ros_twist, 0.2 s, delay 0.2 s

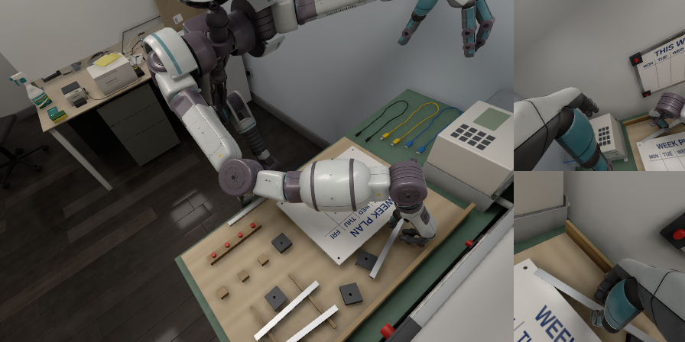R 872 59 55, -35 -8 -93, 90 25 -36, 22, tips 21 36 153, 30 79 154, 6 79 154. L 721 244 520, 0 0 -100, -97 -26 0, 119, tips 22 14 152, 30 -130 154, 6 -130 154. Base. Camera 1022 -424 891, -59 27 -76, 59 79 -18

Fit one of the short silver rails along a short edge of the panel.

right_twist: {linear: {x: -0.030, y: -0.005, z: 0.004}, angular: {x: -0.02, y: 0.12, z: -0.17}}
right_gripper: {position: 0.022}
right_thumb: {thumb_x: 0.000, thumb_y: 0.000, thumb_z: 0.000}
right_index: {index_x: 0.000, index_y: 0.000, index_z: 0.000}
right_middle: {middle_x: 0.000, middle_y: 0.000, middle_z: 0.000}
left_twist: {linear: {x: 0.000, y: 0.000, z: 0.000}, angular: {x: 0.00, y: 0.00, z: 0.00}}
left_gripper: {position: 0.119}
left_thumb: {thumb_x: 0.000, thumb_y: 0.000, thumb_z: 0.000}
left_index: {index_x: 0.000, index_y: 0.000, index_z: 0.000}
left_middle: {middle_x: 0.000, middle_y: 0.000, middle_z: 0.000}
cmd_vel: {linear: {x: 0.000, y: 0.000}, angular: {z: 0.00}}
